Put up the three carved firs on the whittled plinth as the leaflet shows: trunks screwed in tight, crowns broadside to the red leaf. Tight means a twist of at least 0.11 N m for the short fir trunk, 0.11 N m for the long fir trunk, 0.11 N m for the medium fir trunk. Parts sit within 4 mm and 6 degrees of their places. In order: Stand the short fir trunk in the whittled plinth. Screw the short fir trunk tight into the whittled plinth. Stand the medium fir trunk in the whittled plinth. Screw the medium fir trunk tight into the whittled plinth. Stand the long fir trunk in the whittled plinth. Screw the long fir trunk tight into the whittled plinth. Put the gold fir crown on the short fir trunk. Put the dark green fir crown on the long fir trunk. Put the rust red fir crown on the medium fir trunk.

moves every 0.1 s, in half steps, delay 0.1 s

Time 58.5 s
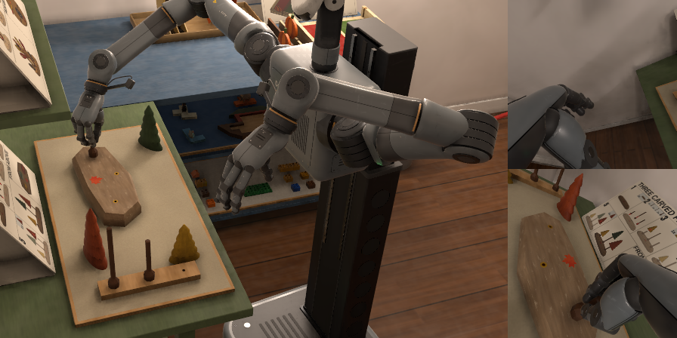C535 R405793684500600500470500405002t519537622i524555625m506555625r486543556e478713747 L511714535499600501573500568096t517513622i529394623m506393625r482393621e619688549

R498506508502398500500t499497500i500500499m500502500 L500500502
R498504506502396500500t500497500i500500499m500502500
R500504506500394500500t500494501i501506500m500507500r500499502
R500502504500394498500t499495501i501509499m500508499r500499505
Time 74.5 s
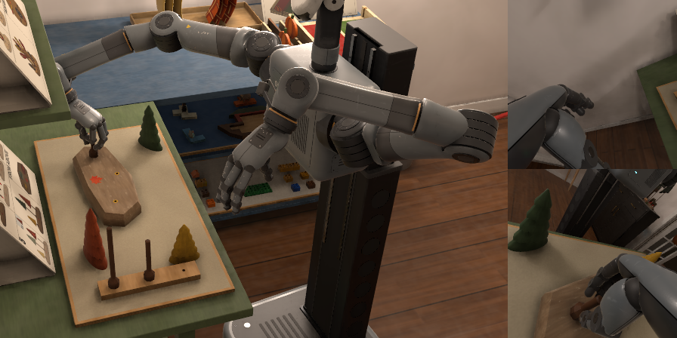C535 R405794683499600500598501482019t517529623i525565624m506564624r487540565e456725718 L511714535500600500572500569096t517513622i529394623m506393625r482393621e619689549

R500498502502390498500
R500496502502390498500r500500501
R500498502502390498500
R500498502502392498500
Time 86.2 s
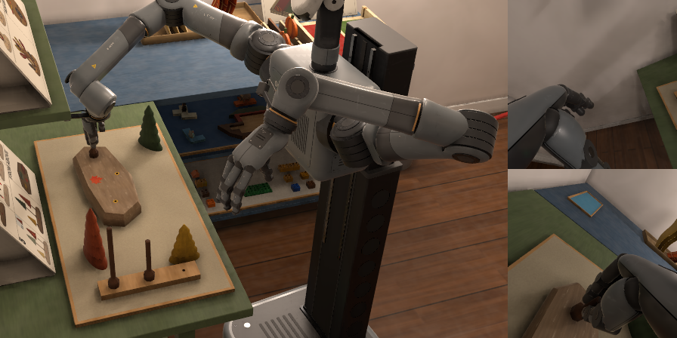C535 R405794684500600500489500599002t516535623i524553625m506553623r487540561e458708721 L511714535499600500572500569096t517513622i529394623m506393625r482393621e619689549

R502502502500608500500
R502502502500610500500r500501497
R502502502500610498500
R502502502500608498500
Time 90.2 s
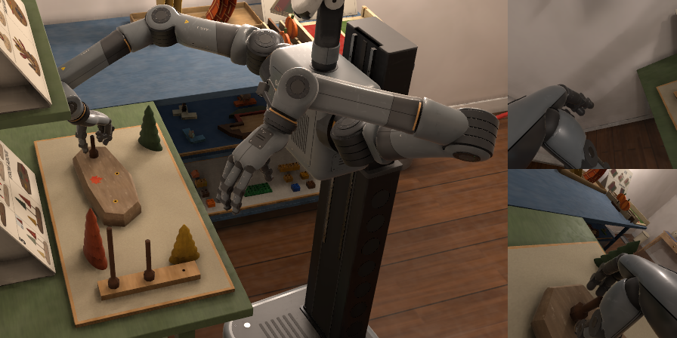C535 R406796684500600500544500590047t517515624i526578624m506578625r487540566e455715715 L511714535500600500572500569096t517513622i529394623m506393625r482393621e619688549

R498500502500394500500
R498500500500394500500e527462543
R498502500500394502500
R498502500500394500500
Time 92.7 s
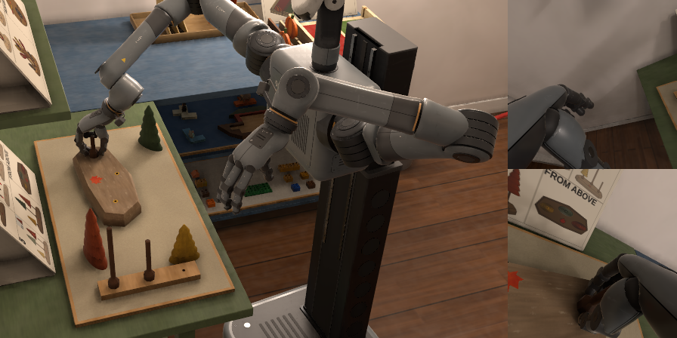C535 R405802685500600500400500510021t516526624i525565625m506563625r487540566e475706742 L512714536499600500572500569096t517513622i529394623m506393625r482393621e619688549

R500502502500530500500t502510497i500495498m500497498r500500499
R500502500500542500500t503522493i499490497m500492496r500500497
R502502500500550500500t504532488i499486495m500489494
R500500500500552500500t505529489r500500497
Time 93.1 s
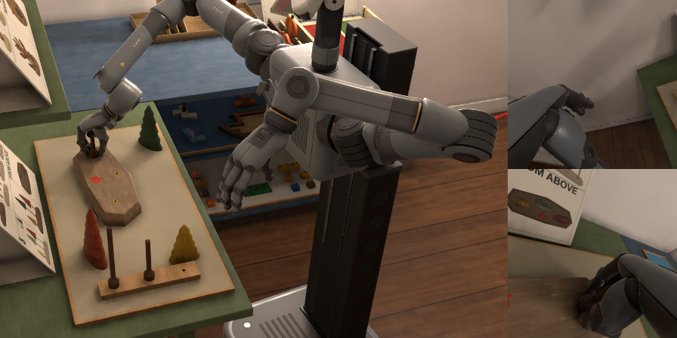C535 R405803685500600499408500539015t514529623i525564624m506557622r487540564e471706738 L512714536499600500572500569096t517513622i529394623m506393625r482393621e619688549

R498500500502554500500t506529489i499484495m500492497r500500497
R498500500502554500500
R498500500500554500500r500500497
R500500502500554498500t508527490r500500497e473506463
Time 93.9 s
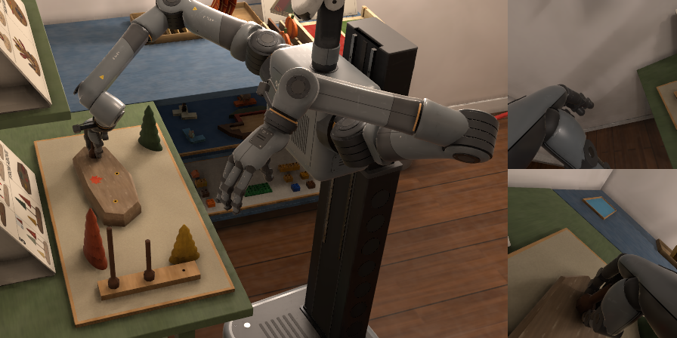C535 R407803685499600500464500593012t512530623i525563625m506553621r487541558e460710724 L512714535499600500572500569096t517513622i529394623m506393625r482393621e619688549

R498500500500552498500t510517495i499490497r500501499
R498502502500532500500t510515496i499490497
R496502502500512500500t508512497i499492497r500501499
Rt507511497i499491497
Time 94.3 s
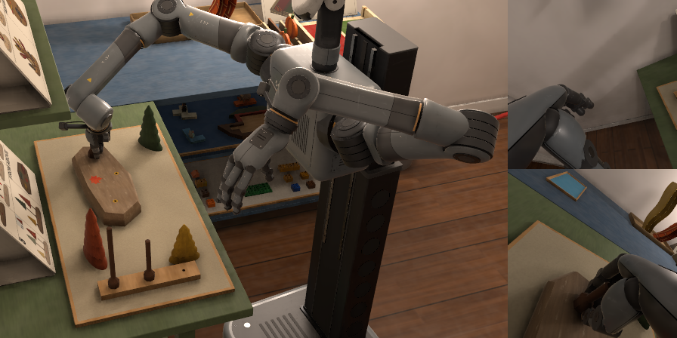C535 R407802684500600501488499599011t515531623i525563625m506555622r487542557e457713720 L512714535499600500572500569096t517513622i529394623m506393625r482393621e619688549

Rt507512497
Rt505510497i499493498
R492500502t502503499i500498499
Rt500499500i500501500
Rt500499500i500502500m500502500
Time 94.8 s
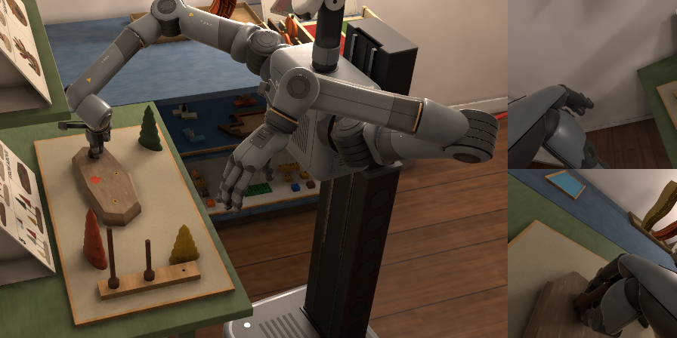C535 R407803685500600500489500599013t514530623i525563624m506555622r486542556e457713720 L512714536499600500572500569096t517513622i529394623m506393625r482393621e619688549

Rt501499500i500503500m500503500
Rt501499500i500503500m500504500
Rt502496500i501506500m500508501r500499502
Rt503489500i501511500m500515502r500499505
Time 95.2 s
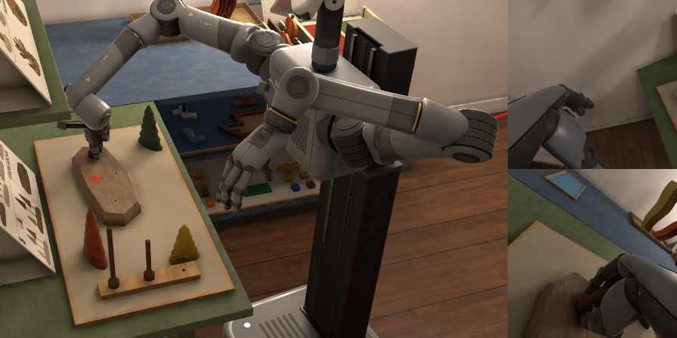C535 R406802685500600500488500599020t514526623i525567624m506559622r486542556e457713720 L511714536499600500572500569096t517513622i529394623m506393625r482393621e619688549

Rt504484500i501512500m500518502r500497506
Rm500514502r500498506
Rt500495500m500508501r500499505
Rt499501500r500500504
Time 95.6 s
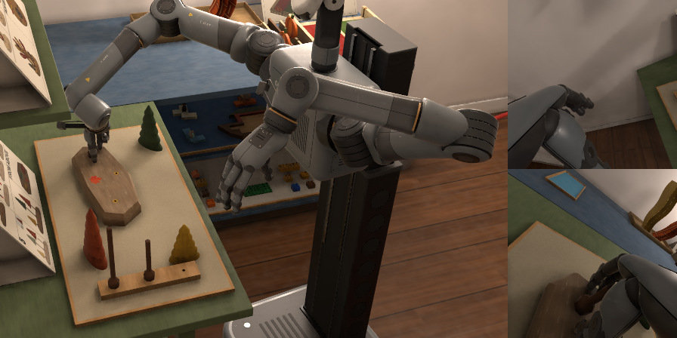C535 R406803685500600500488500599049t518512623i526578624m506577624r487540564e457713720 L511714536499600500572500569096t517513622i529394623m506393625r482393621e619688549

Rm500502500
R500498500
R500494500
R500486500
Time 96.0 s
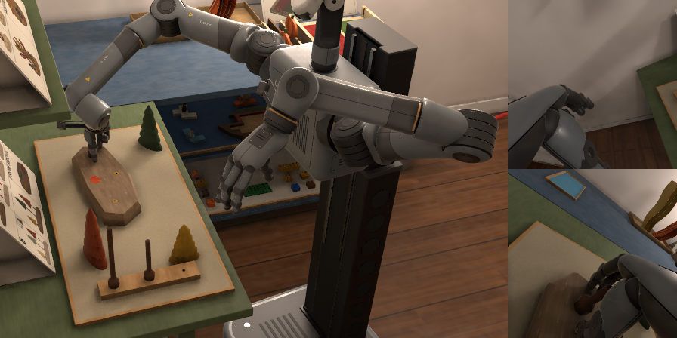C535 R406802685500600500488500599048t517514623i526579624m506578624r487540566e457713720 L511714536499600500572500569096t517513622i529394623m506393625r482393621e619688549

R502480500
R502476500
R500476502
hold
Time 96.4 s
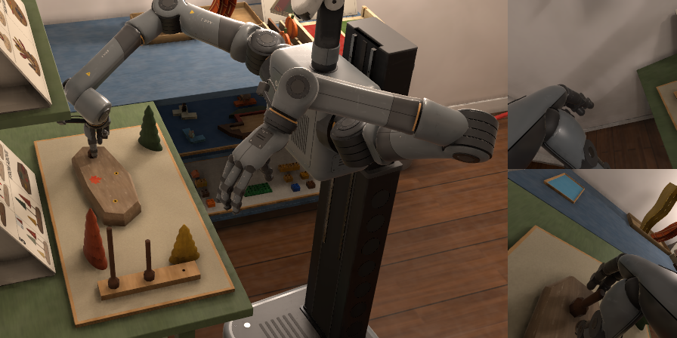C535 R407797685500600500488500599048t517514623i526579624m506579624r487540566e458711721 L511714536499600500572500569096t517513622i529394623m506393625r482393621e619688549

R500496500
hold
hold
R496502500500484500500
R494502500498468502500
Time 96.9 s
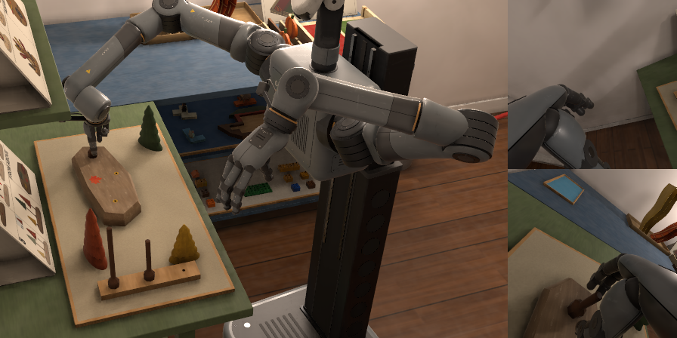C535 R406797685500600500483500599048t517514623i526579624m506579624r487540566e459710722 L511714536499600500572500569096t517513622i529394623m506393625r482393621e619688549

R498504500498462502500
R500504502500462500500
R498504502500464500500
R498506500500464500500
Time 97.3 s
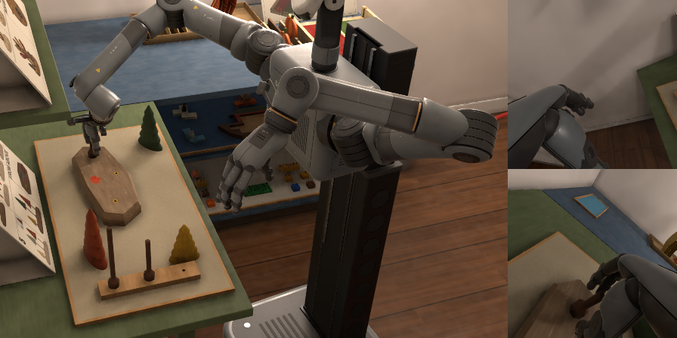C535 R405798685500600500456500590048t517514623i526579624m506579624r487540566e462708727 L511714536499600500572500569096t517513622i529394623m506393625r482393621e619688549

R500506500500462500500
R500506500500462500500e515488519
R500504500500462500500
R498504500500464502500
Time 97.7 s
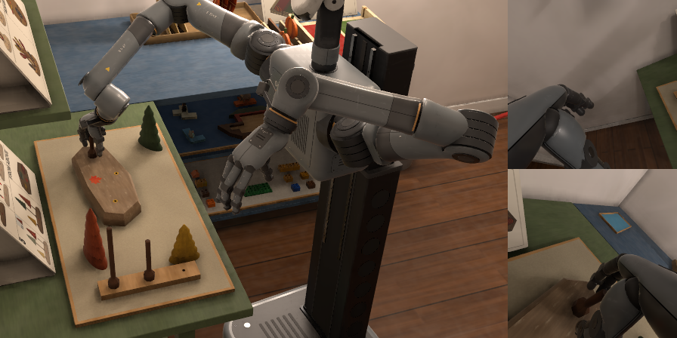C535 R405799685500600500432500573048t517514623i526579624m506579624r487540566e465707731 L511714536500600500572500569096t517513622i529394623m506393625r482393621e619689549

R498506500500464500500
R500506500500462500500
R500504502498462500500
R498504500498464500500
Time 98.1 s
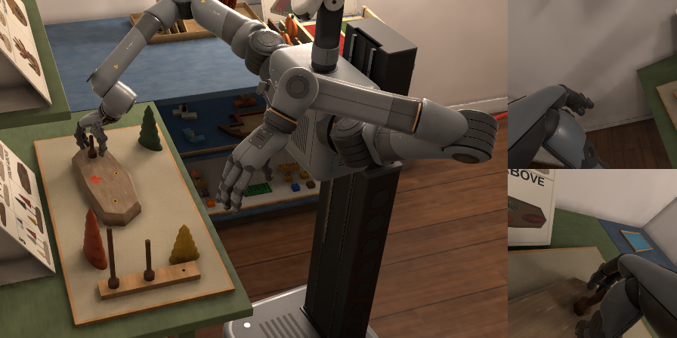C535 R405800685500600500414500551048t517514623i526579624m506579624r487540566e469706736 L511714536499600501572500569096t517513622i529394623m506393625r482393621e619689549

R498504498500464502500
R498504500500464502500
R500504500500464500500
R500506500500462500500
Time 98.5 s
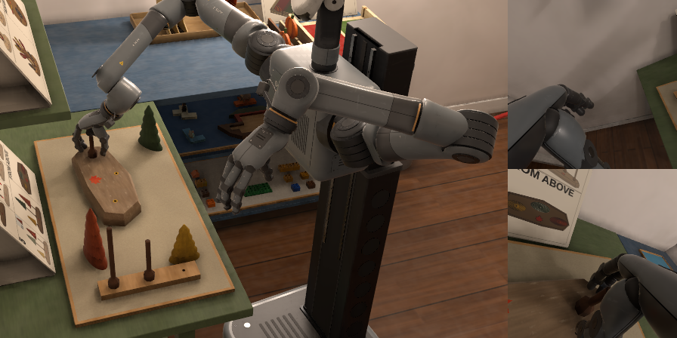C535 R404801685500600500403500525048t517514623i526579624m506579624r487540566e473706740 L511714536499600501572500569096t517513622i529394623m506393625r482393621e619689549

R498506500498462500500
R498504500498468500500
R498500500500480502500
R500500500
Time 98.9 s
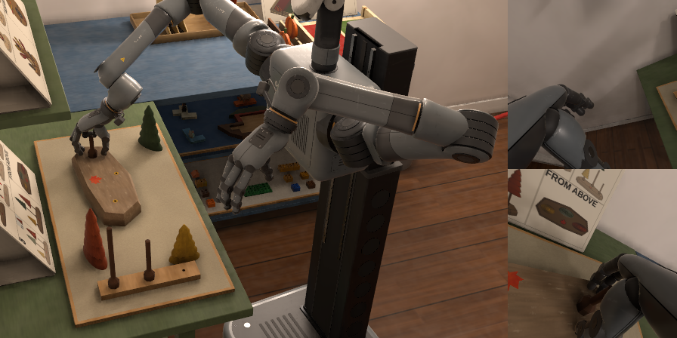C535 R404802685499600500400499502048t517514623i526579624m506579624r487540566e476706743 L511714536499600500572500569096t517513622i529394623m506393625r482393621e619689549

hold
hold
R500502500500502498500t500503500i500498500m500498500
R500502500500504496500t500508500i499492500m500492500
R500500500500506498500t500512500i499489500m500488500
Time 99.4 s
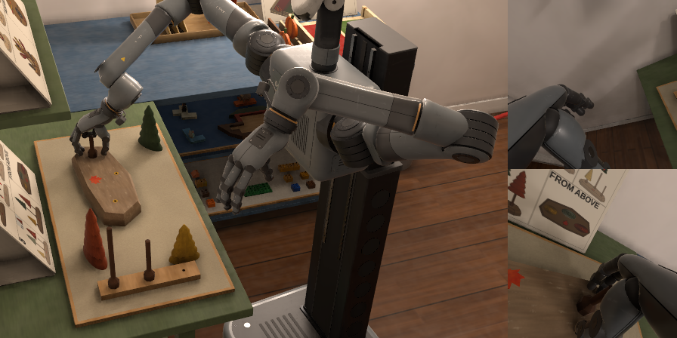C535 R404803685500600500400500502046t517516623i526578624m506578624r487540566e475706743 L511714536499600500572500569096t517513622i529394623m506393625r482393621e619689549

R500500500500506500500t500511500i499489500m500488500
R500500500500508500500t500510500i499489500m500488500
R500500500500512500500t500509500i500496500m500495500
R500500500500522500500t500497500i500496500m500495500
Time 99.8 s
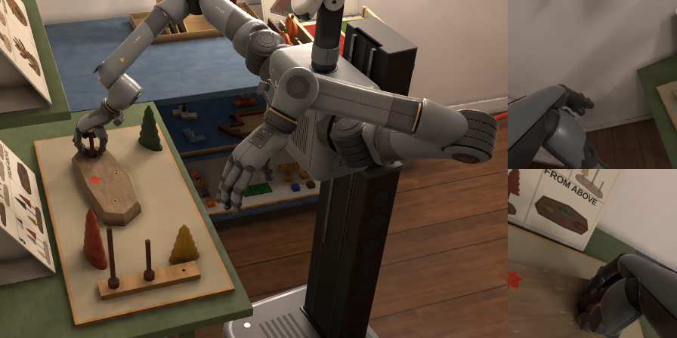C535 R404803685501600500400501508021t516526624i525565625m506563625r487540566e475706742 L511714536499600500572500569096t517513622i529394623m506393625r482393621e619689549

R500500500500532500500t501504498i500498499m500499499
R500500500500538500500t502515495i499492498m500494497r500501498e479496477
R502502500500544500500t503527491i499488496m500490495r500500497
R502500500502546500500t504528490i499487495m500490495
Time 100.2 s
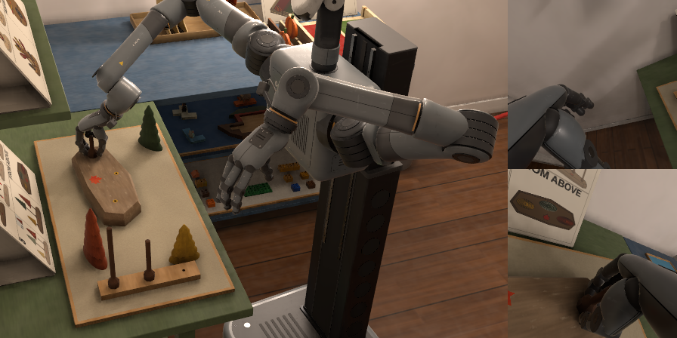C535 R404803685501600499406501533017t516528623i525564624m506559623r487540565e470706738 L511714536499600500572500569096t517513622i529394623m506393625r482393621e619688549

R502500502502546500500t506527490i499485495m500490496r500500497
R500500502500546498500t507527490i499484494r500500497
R500500502500546498500i499483495
R502500502502546500500r500500497
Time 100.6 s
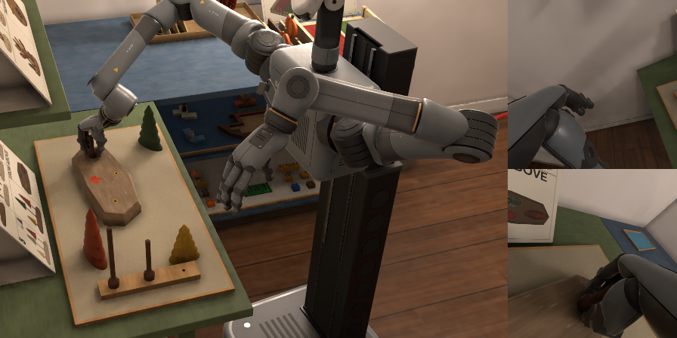C535 R405803685501600499423501563013t513530622i525564624m506556622r487540561e465707732 L511714535499600500572500569096t517513622i529394623m506393625r482393621e619688549

R502500500502544500500
R498500498500528500500t509524491m500497499r500501497
Rt508521493i499487496m500502501
R496500500t509518494i499488496m500504502
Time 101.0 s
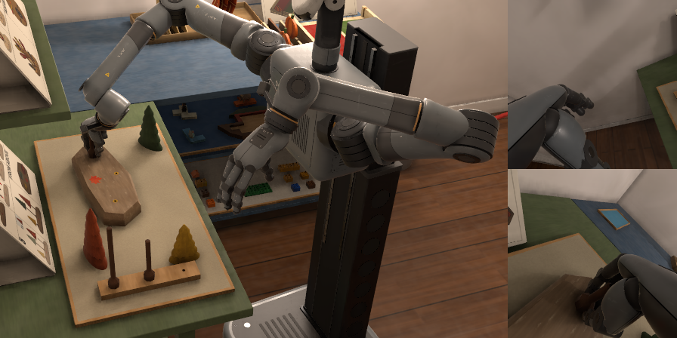C535 R406802685500600500441500581009t513532622i525564625m506551620r487541558e462709728 L512714536499600500572500569096t517513622i529394623m506393625r482393621e619688549

Rt509516495i499489496m500505502r500501499
Rt506511497i499492498m500503502
Rt502504499i500497499m500499499
Rt499500500i500501500m500497498r500499501
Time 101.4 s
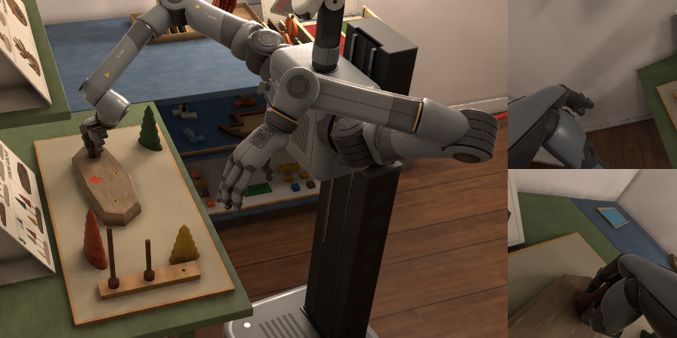C535 R406802685500600500441500581012t514531623i525564625m506556623r487542557e463709728 L512714536499600500572500569096t517513622i529394623m506393625r482393621e619688549

Rt499499500i500501500m500498498
Rt500499500i500502500m500501500
Rt501499499i500503500m500502500
Rt502495500i501507500m500509501r500500501
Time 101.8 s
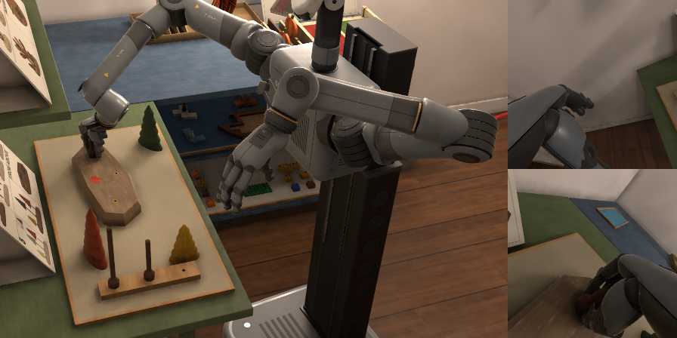C535 R406802685500600500442500581015t512529623i525565625m506554621r487541558e462709728 L511714536499600500572500569096t517513622i529394623m506393625r482393621e619688549

Rt504489500i501511500m500516502r500500504
Rt505483501i501514500m500522503r500499506
Rt504488501i501510500r500499506
R500500500t501495501i501507500r500500505
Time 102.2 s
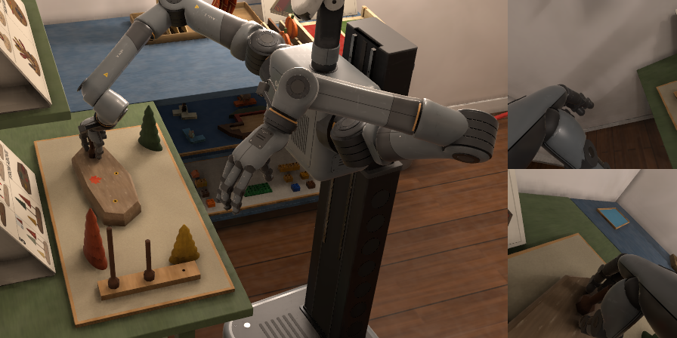C535 R405802685500600500441500581042t516516623i526577625m506572623r487540563e462709728 L511714536499600500572500569096t517513622i529394623m506393625r482393621e619688549

Rt500501500i500501500m500503501
Ri500498500
R500496500
R500494500
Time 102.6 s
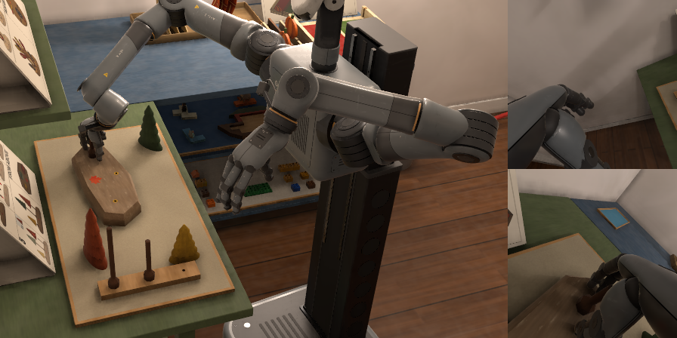C535 R405802685500600500441500581048t517515623i527580625m506578625r487540566e462709728 L511714536499600500572500569096t517513622i529394623m506393625r482393621e619688549

R500488500
R500480500
R500476500
R500476500
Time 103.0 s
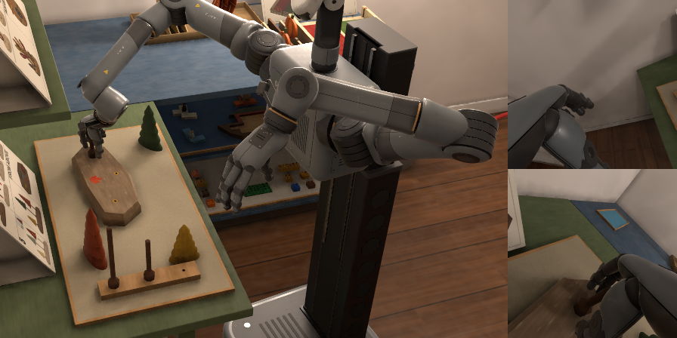C535 R405799685500600500441500581047t517515623i526579625m506578625r487540566e463707729 L511714536499600500572500569096t517513622i529394623m506393625r482393621e619688549

R500484500
hold
hold
R500516502
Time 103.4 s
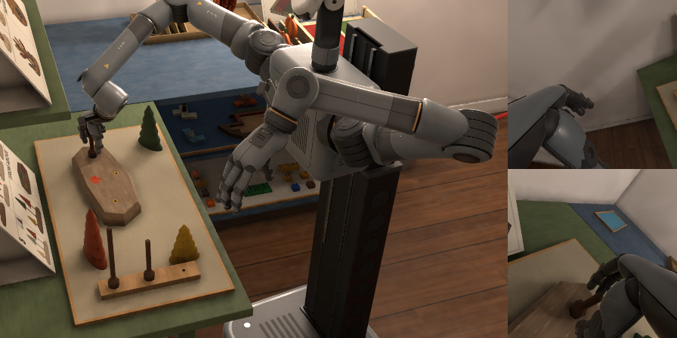C535 R405796685500600500441500581047t517515623i526579625m506578625r487540566e464707730 L511714536499600500572500569096t517513622i529394623m506393625r482393621e619688549

R498528502
R498528500
R500520500
R502512500
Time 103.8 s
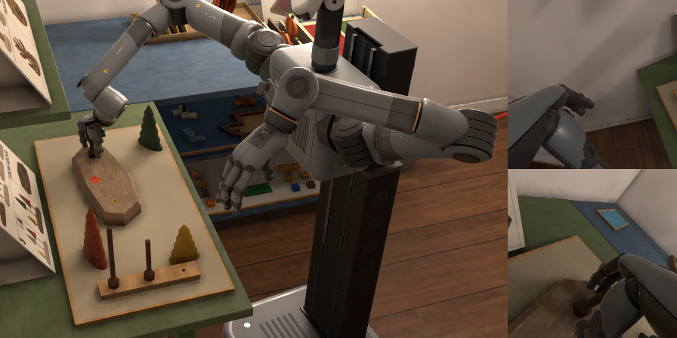C535 R405801685500600500441500581047t517515623i526579625m506578625r487540566e463709728 L511714536499600500572500569096t517513622i529394623m506393625r482393621e619688549

R500506500
hold
hold
hold
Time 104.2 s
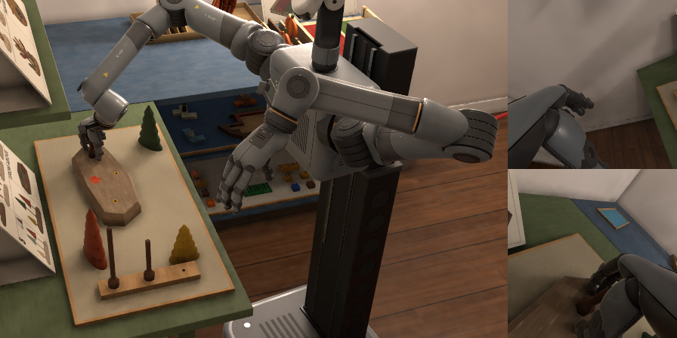C535 R405803685500600500441500581047t517515623i526579625m506578624r487540566e462709728 L511714536499600500572500569096t517513622i529394623m506393625r482393621e619688549

Rt500505500i499494500m500495500
Rt500511500i499489500m500489500
R500502498500502500500t500511500i499488500m500488500
R500502498500504500500t500510500i499488500m500488500
R500502500500508498500t500509500i499494500m500495500
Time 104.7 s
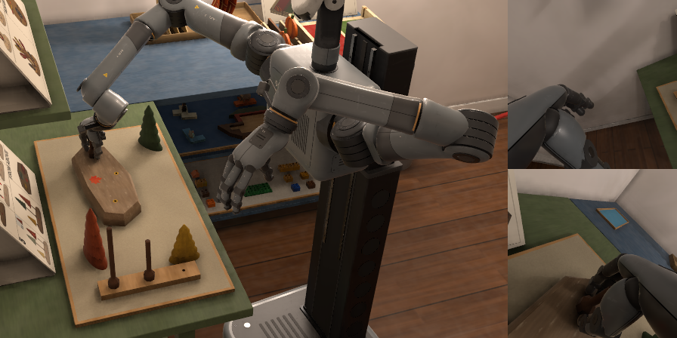C535 R405802685500600500442500582026t517525623i525568625m506566625r487540566e462709728 L511714536499600500572500569096t517513622i529394623m506393625r482393621e619688549

R500502500500514498500t500496500i499494500m500495500
R500502502500522500500t501504499i500497499m500498499
R500502502500530500500t502515496i499492497m500493497r500500498
R502502500500534500500t503527491i499488495m500490494r500500497
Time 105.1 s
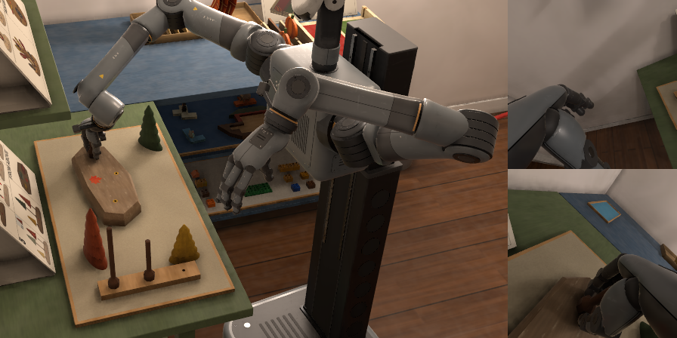C535 R405803685500600500456500590020t516526623i525563624m506561624r487540566e460710725 L511714536499600500572500569096t517513622i529394623m506393625r482393621e619688549

R502502500500536500500t503528490i499487495m500489495e485506473
R500502502500538500500t505528490i499484495m500491496r500500497
R500500502500536498500t506526491m500491497r500500497
R500500502500522498500
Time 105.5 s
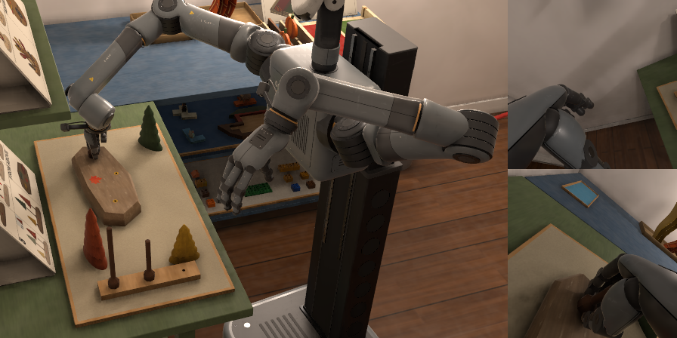C535 R405803684500600500482500598014t513529623i525562624m506557622r487540562e458712720 L511714535499600500572500569096t517513622i529394623m506393625r482393621e619688549

Rt508526490r500500497
hold
R502502502500500500500t509525491i499487495m500495497r500501497
Rt509523492i499488496m500495498
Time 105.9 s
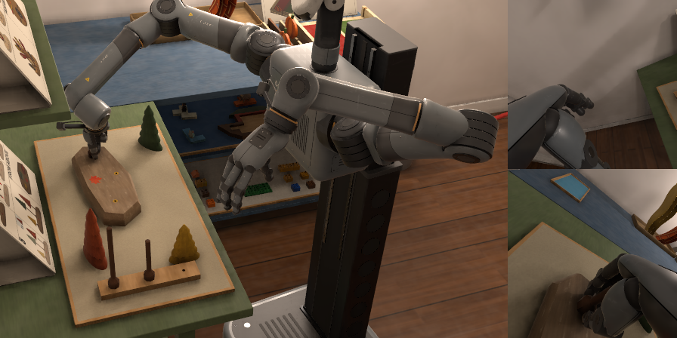C535 R405803684500600500485500599014t513529623i525562624m506556622r487541559e457712720 L511714535499600500572500569096t517513622i529394623m506393625r482393621e619688549

R500502502t507517495i499491497m500496498
Rt502506499i500497499m500499500r500499501
R500500502t500499500i500501500m500501500
Rt500499500m500502500
Rt500499500i500502500m500503500
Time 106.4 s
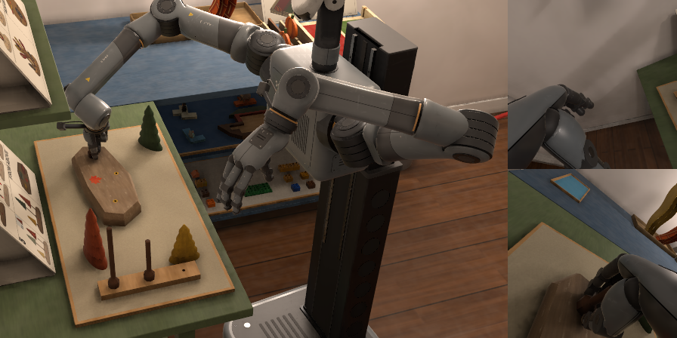C535 R405802685500600500485500599017t512526623i525563624m506557622r487540559e457712720 L511714536499600500572500569096t517513622i529394623m506393625r482393621e619688549

Rt500499499i500502500m500503500
Rt501496500i501506500m500508501r500500502
Rt503490500i501513500m500515502r500500504
Rt504487501i502518500m500517502r500500505
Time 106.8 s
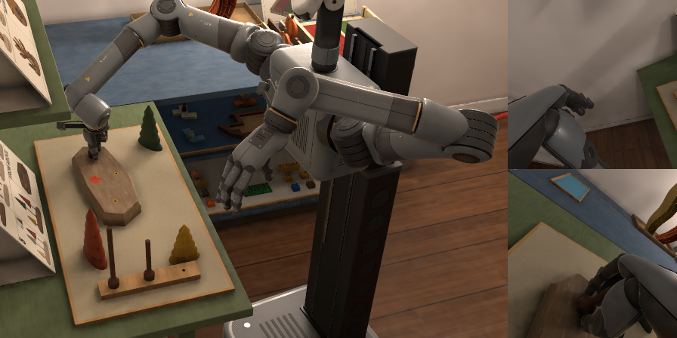C535 R405802685500600500485500599028t513522623i526569624m506565623r487540561e457712720 L511714536499600500572500569096t517513622i529394623m506393625r482393621e619688549

Rt503492501i502517500r500500505
Ri501512499m500507500r500500504
Rt501501500i500503500m500503500
Ri500495500
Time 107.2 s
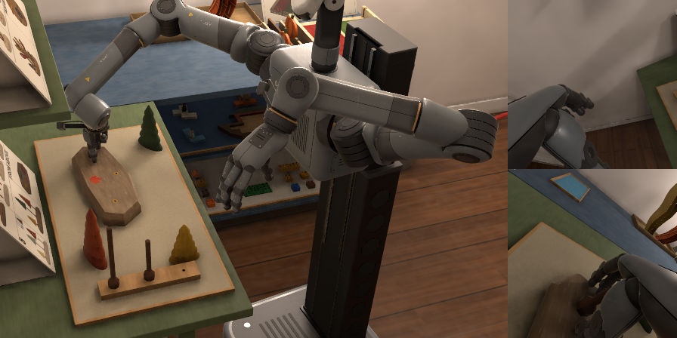C535 R405803685501600500485500599051t516514624i527586624m506578624r487540566e457712720 L511714536499600500572500569096t517513622i529394623m506393625r482393621e619688549

R500498500i499493501
R500494500
R500486500
R500480500
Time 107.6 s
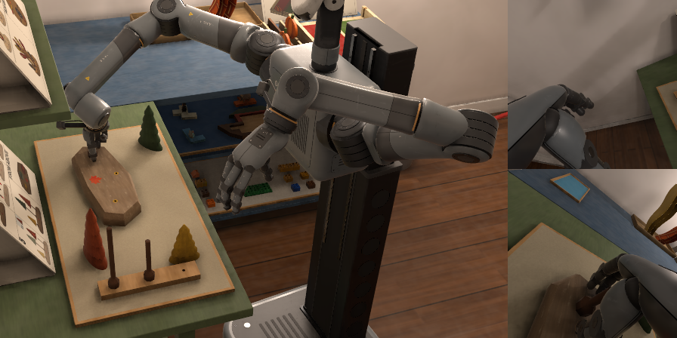C535 R405801685501600500485500599047t517515623i526579625m506578624r487540566e458712720 L511714536499600500572500569096t517513622i529394623m506393625r482393621e619688549

R500476500
R500476500
R500486500
R500496500
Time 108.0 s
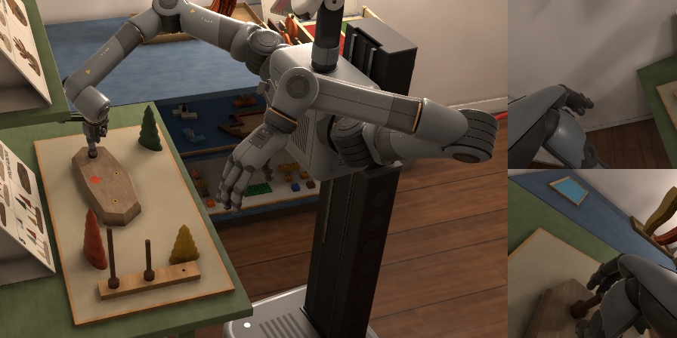C535 R405797685500600500485500599047t517515623i526579625m506578624r487540566e458710721 L511714536499600500572500569096t517513622i529394623m506393625r482393621e619688549

hold
hold
R500482500t500504500i500495500m500496500
R500464500
R500450500t500504500i500495500m500496500
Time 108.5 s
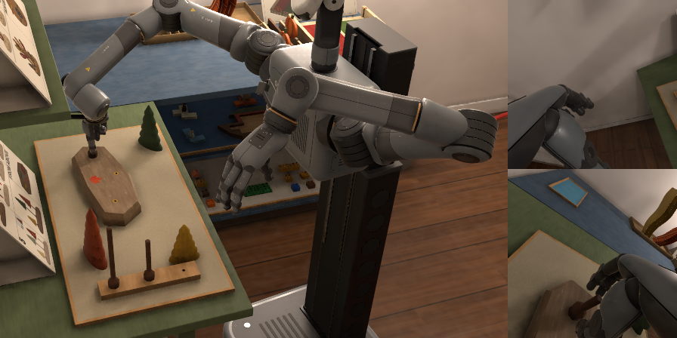C535 R405793685500600500485500599041t517518623i526575625m506576624r487540566e459709722 L511714536500600500572500569096t517513622i529394623m506393625r482393621e619688549

R502444498500498500500t500504500i500495500m500496500
R507440484500488500500m500496500
R513440466502474500500t500499500i500499500m500501500
R522456453502468500500t501507499i500496499m500497499r500500499
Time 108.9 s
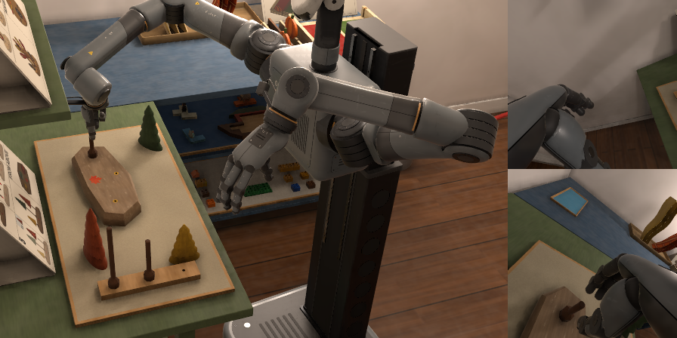C535 R407780681500600500475500597034t517521623i526571625m506572624r487540566e462704724 L511714536500600500572500569096t517513622i529394623m506393625r482393621e619688549

R526476443500466500500t500501500i500499500m500499500r500500501
R526486439500464500500t500504500i500497500r500501500
R526490439500462500500t500510498i500495499m500495499r500500498
R526494439500464500500t500499500i500501500m500500501r500500501e496486486
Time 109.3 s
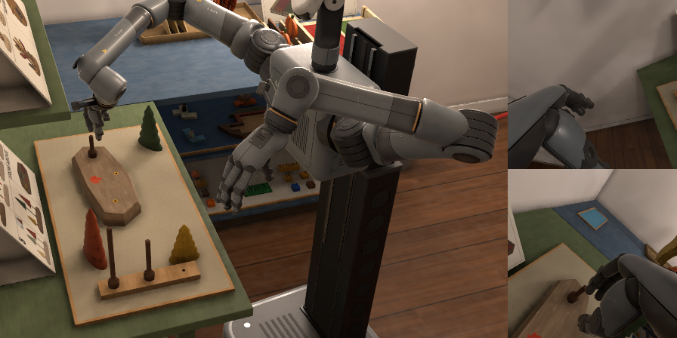C535 R413776668500600501450500586027t517525623i525568624m506570624r487541566e461702723 L511714536500600500572500569096t517513622i529394623m506393625r482393621e619688549

R526494439500464500500i500503500r500500501
R526494439500464500500t500494501
R528494439498464500500m500501500
R526494439498464500500
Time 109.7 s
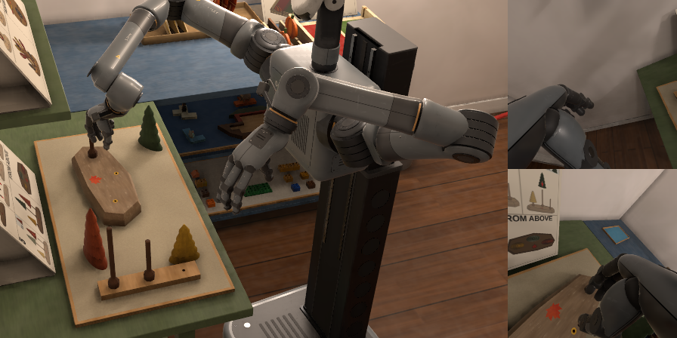C535 R419775654500600500428500569031t517523623i526571624m506571625r487541567e460700718 L511714535500600500572500569096t517513622i529394623m506393625r482393621e619688549

R526494439500464500500
R528496437500462500500
R526496437500462500500
R526494439498464500500
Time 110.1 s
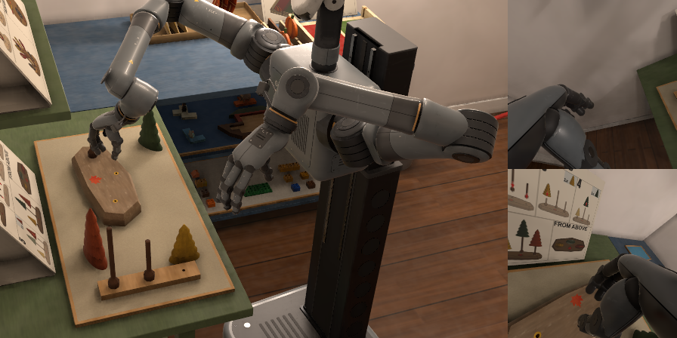C535 R424774641500600501411499546031t517523623i526571624m506571624r487541567e458699713 L511714536499600500572500569096t517513622i529394623m506393625r482393621e619688549

R528494439498464500500
R528494439500464500500
R526494439500464500500e495490472
R526494439498464500500
